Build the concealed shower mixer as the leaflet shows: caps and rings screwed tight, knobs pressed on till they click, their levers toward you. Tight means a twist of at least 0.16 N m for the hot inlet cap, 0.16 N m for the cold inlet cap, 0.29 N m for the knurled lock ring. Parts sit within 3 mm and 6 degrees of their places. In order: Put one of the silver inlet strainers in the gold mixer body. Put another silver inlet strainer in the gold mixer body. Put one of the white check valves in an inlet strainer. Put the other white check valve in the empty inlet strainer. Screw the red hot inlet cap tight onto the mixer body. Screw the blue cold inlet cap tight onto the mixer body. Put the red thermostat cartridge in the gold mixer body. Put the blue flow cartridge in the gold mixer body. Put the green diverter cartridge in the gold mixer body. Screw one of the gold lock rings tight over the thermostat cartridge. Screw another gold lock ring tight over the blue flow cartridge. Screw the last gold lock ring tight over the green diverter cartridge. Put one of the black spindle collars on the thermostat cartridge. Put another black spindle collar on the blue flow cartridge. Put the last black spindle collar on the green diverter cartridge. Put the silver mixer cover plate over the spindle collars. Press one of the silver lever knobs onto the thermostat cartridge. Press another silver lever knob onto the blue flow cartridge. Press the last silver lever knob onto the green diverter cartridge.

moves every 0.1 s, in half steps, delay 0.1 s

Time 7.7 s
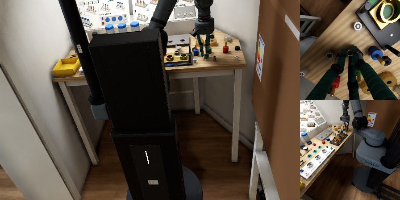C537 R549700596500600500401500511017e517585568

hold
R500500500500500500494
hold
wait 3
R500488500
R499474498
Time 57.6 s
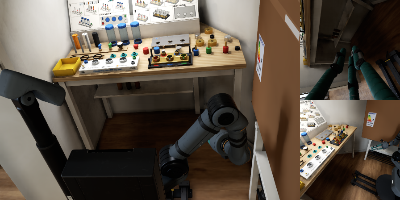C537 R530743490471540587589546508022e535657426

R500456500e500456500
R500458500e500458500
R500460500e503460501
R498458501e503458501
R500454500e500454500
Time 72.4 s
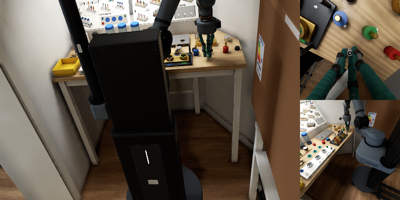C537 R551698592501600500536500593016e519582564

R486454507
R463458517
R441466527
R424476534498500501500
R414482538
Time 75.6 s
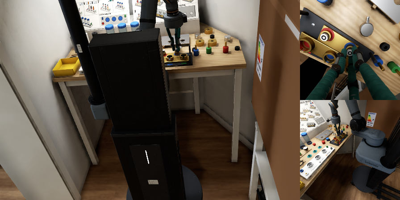C537 R510692609500600500536500593016e491577571

R500502500500500500511
hold
hold
R498492501
R498482501500498500500
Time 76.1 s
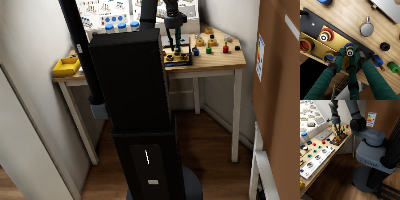C537 R510691610500600500536500593028e491577571

R492476506500484500524
R480474513500464500500
R464480522500442500500
R451490530500420500500
R444498535500406500500
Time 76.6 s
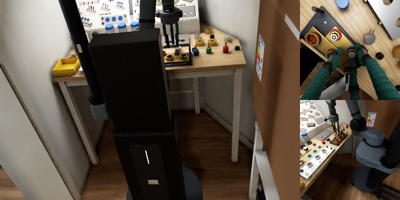C537 R503686614501600500494500600051e487576570

R442502536498402501500
R443502538498402501500
R445502536501404502500
R444502535501402502500
R442502536501402502500
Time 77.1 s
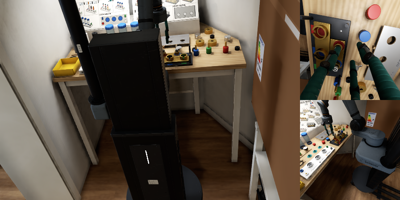C537 R487686624501600500417501555052e481578576

R442504536501402502500
R443504533501402502500
R443502533500402500500
R442502536500402500500
R447504533501410502500
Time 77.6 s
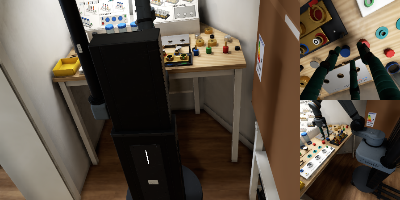C537 R471687633501600500406501466052e473582583

R457508526501426502500
R471508517501450502500
R484510508500474500500
R495508503500490500500
hold
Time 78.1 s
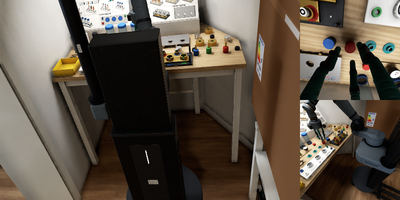C537 R464689637501600500427500431052e470586586

hold
R500500500
hold
R500508500
R500518500
R502532499
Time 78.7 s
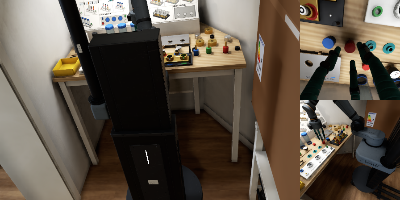C537 R464691637500600500427500431052e470586587

R502546499
R502544499
R500528500
R500512500
hold
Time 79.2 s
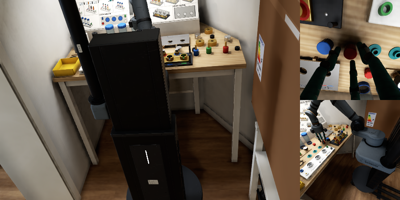C537 R464700637500600500427500431052e470590591

hold
R500500500
R500500500500500500479
hold
hold
hold
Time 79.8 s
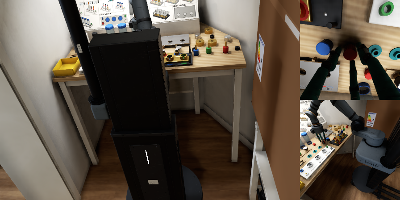C537 R464700637500600500427500431040e470590591

hold
hold
hold
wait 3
R500490500
R500476500
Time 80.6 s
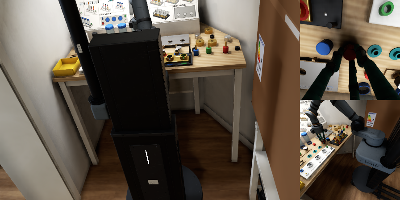C537 R464700637500600500427500431034e470589590

R500452500
R503436498500496500500
R512438489500482500500
R523448480498464501500
R538466463498440501500
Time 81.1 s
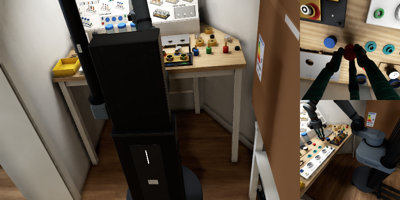C537 R466686635500600501434501425034e472583583

R551482450497420499500
R557490445499410498500
R557490445498406501500
R559490444497404499500
R557492445499406498500
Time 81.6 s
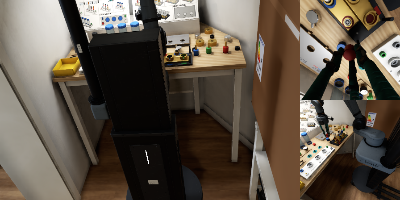C537 R480681622500600501507501400034e484576570

R548502454499420498500
R538514463497438499500
R523528480498464501500
R509536492498486501500
R503532498499496498500
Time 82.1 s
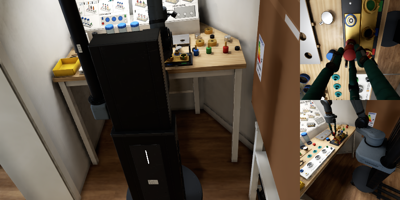C537 R491685612500600500559500420034e490576566

R500522500
hold
R499502498
hold
hold
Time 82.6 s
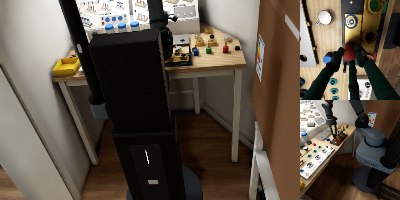C537 R491689612500600500560500420034e490577568

hold
R500504500
R500508500
R499512498
R499512498
R500512500501500502500
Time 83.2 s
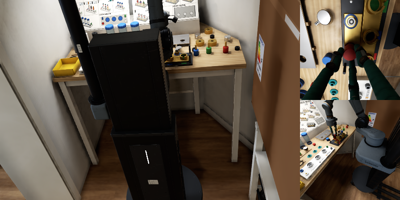C537 R490691612500600500560499420034e490577569

R501510502
R500510500
R500500500
hold
hold
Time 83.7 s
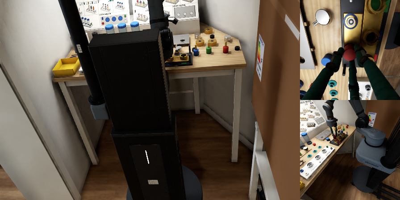C537 R491692612500600500560500420034e490577569

hold
hold
hold
R498500501500524500500
R498502501498552501500
R498502501498582501500
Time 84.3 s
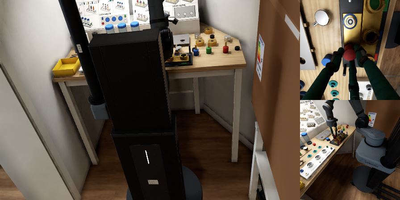C537 R491692612500600500550500413034e490577569

R500504500500606500500
R500504500500616500500
R500504500498618501500
R500504500498618501500
R497504499500618500500
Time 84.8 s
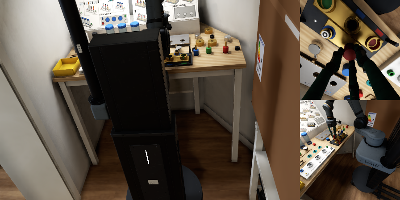C537 R491692612500600500453500412034e488577570

R497504499500618500500
R498504501498618501500
R498504501498620501500
R497504499500620500500
R497504499500618500500
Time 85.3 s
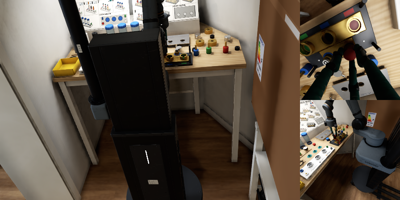C537 R491692612500600500400500503034e484576571

R498504501500618500500
R497506499501618502500
R497506499501618502500
R497506499500618500500
R497506499500618500500
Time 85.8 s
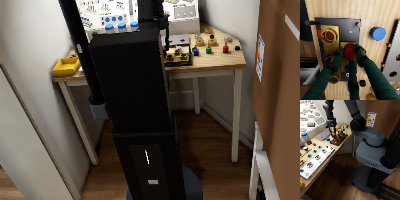C537 R491692612500600500458500591034e481576572

R497504499500618500500
R497504499500618500500
R498504501500618500500
R498504501500618500500
R498504501500618500500
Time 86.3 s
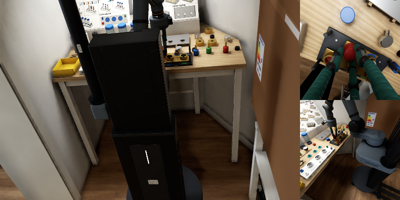C537 R491692612500600500563500578034e478576573

R498504501500614500500
R498504501500594500500
R498504501500568500515
R498504501500536500509
hold
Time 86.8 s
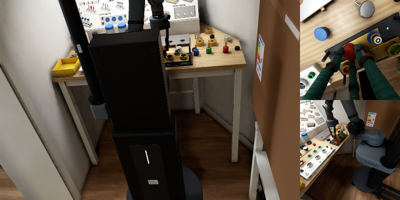C537 R490693612500600500600500504042e475577573

hold
R499498498500494500500
R499498498500466500500
R502498499500432500500
R503498501500404500500
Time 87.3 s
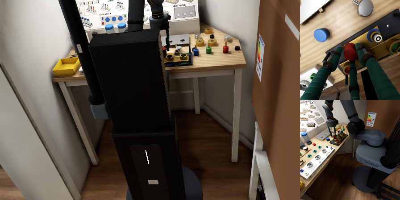C537 R490692612500600500596500529043e476577573

R501498502500388500500
R500500500500382500500
R500500500500380500500
R500500500499380503500
R500500500499382503500
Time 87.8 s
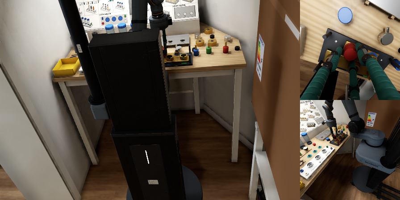C537 R491692612501600500529500596043e479576573

R500500500500382500500
R500500500500382500500
R500500500500382500500
R502500499499382503500
R500500500498380501500
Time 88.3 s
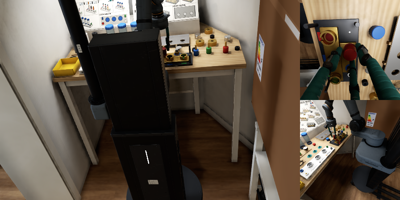C537 R491692612501600500427500568043e482576572

R500500500500382500500
R500500500501382502500
R499500498499382503500
R500500500498380501500
R500502500500380500500
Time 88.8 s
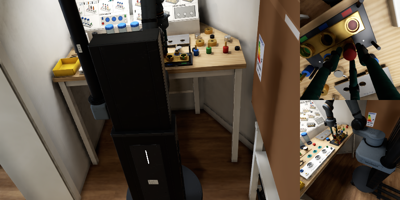C537 R490692612500600500407500464043e486576571

R500500500500382500500
R502500499500384500500
R501500502500396500500
R501502502500414500487
R500502500500450500500
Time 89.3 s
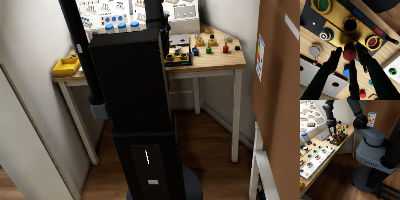C537 R490692612500600500485500401043e488577570

hold
R500500500
hold
hold
hold
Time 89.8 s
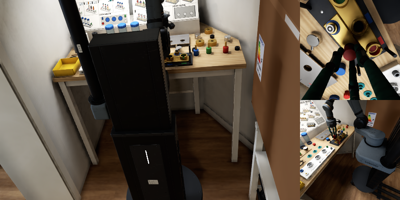C537 R491693612500600500499500400035e488577570

hold
R497500499500536500500
R499500498501574502500
R499500498501598502500
R499500498500612500500
R497500499498618501500
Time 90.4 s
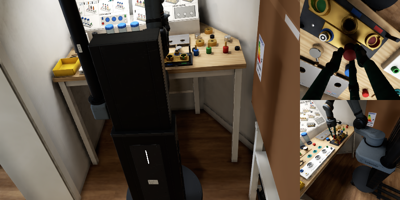C537 R491693612500600500445501417035e487576571

R497500499500620500500
R497500499500620500500
R498500501501620502500
R498500501501620502500
R498500501500618500500
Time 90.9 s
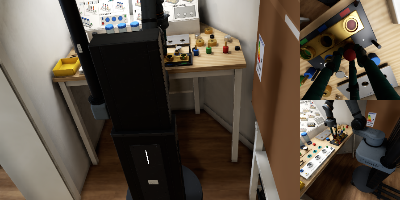C537 R491693612500600500401500514035e484576572

R500500500500618500500
R500500500501620502500
R500500500500620500500
R500500500500620500500
R500500500500618500500
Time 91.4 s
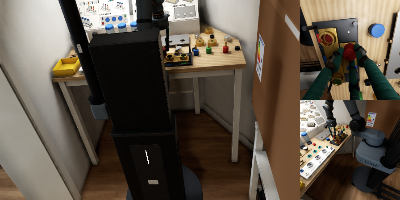C537 R491693612500600500469500595035e480576573

R497500499500618500500
R499500498500620500500
R500500500500620500500
R499500498500618500500
R499500498500616500500
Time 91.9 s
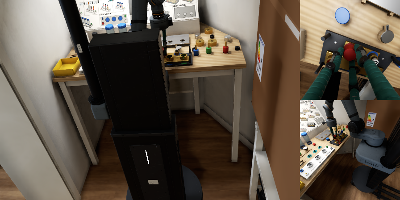C537 R491693612500600500572500569035e477577573

R497500499500606500500
R497500499500586500514
R497500499500550500508
hold
hold
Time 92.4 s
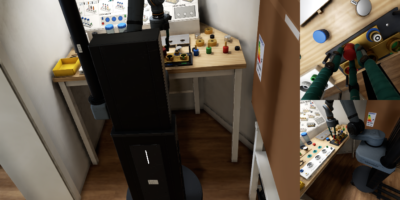C537 R490693612500600500600500502043e475577573

R501500502500494500500
R500500500500464500500e512496499
R500498500500430500500
R502498499500404500500
R500500500500390500500
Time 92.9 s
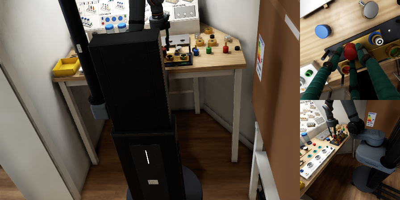C537 R491693612500600500593500537043e477577573

R500500500500382500500
R500500500498382501500
R501500502498380501500
R501500502501380502500
R500500500501382502500
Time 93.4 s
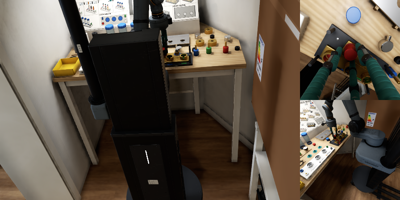C537 R491693612501600500497500600043e480576573

R500500500501382502500
R500500500500382500500
R502500499500382500500
R499500498498380501500
R499500498498382501500
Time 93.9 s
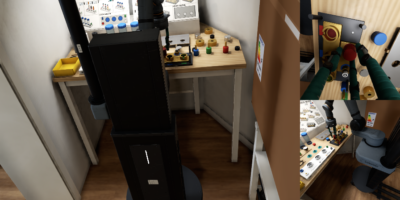C537 R491693612501600500414500551043e483576572

R500502500500382500500
R500502500500380500500
R500500500498380501500
R501498502498382501500
R501500502501382502500
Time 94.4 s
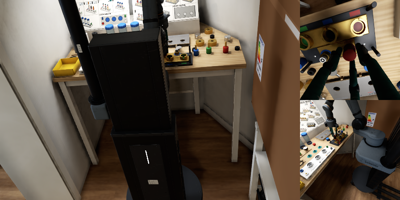C537 R490693612501600500417500445043e486576571

R500500500501384502500
R499500498500396500500
R499500498500414500488
R500500500500450500500
hold
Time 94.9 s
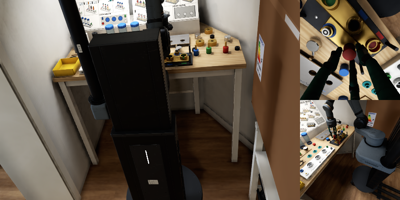C537 R490693612500600500495500400041e489577570

hold
hold
hold
R497500499498500501496
hold
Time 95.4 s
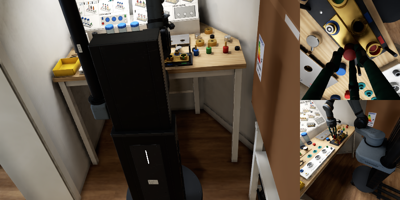C537 R491693612500600500497500400035e489577570

hold
R499500498500536500500
R500500500500574500500
R500500500500598500500
R498500501500612500500
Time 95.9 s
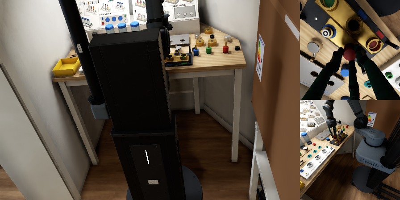C537 R491693612500600500462500407034e488577571

R498500501500618500500
R497500499500620500500
R497500499500618500500
R497500499500618500500
R497502499500620500500
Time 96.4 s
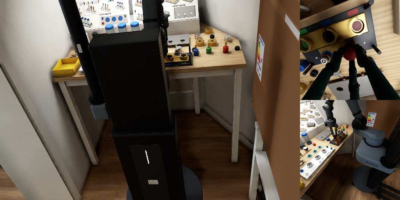C537 R491693612500600500400500492034e485576572

R497502499500620500500
R497500499500620500500
R497500499500620500500
R497502499500618500500
R497502499500618500500
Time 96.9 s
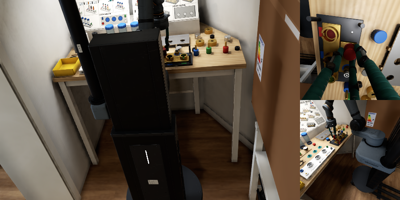C537 R491693612500600500450500587034e481576573

R497502499500620500500
R499502498500620500500
R497502499500618500500
R497502499500618500500
R497502499500620500500
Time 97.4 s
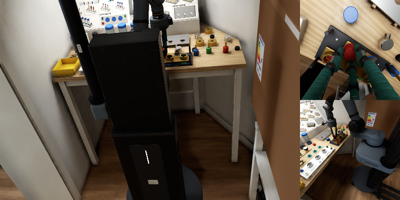C537 R491693612500600500556500583034e478577573

R499500498500618500500
R499500498500604500500
R499500498500584500515
R499500498500550500508
hold
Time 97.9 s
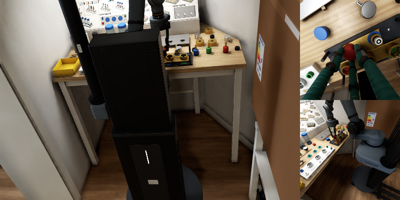C537 R491693612500600500600500504034e475577573

hold
hold
hold
hold
hold
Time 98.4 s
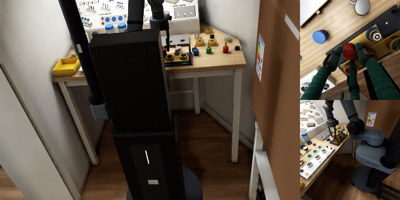C537 R490693611500600500600500502043e475577573

R500500500500496500500
R498500501500476500500
R498500501500450500500
R501500502500418500500
R503500501500394500500
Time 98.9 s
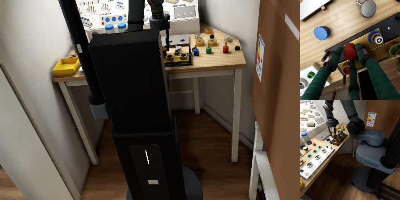C537 R490693612500600500596500528043e476577573

R500500500500384500500
R500500500500382500500
R500500500500380500500
R500500500500380500500
R500500500500382500500
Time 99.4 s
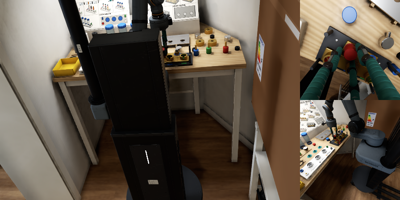C537 R491693612501600500518500598043e479576573

R500500500498382501500
R500500500498382501500
R500500500499382503500
R500500500501382502500
R502500499500382500500
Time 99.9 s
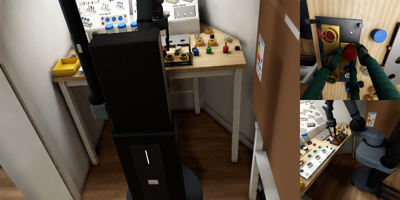C537 R490693612500600500420500560043e482576572

R500500500500382500500
R500500500498382501500
R500500500498382501500
R500500500500382500500
R500500500501382502500
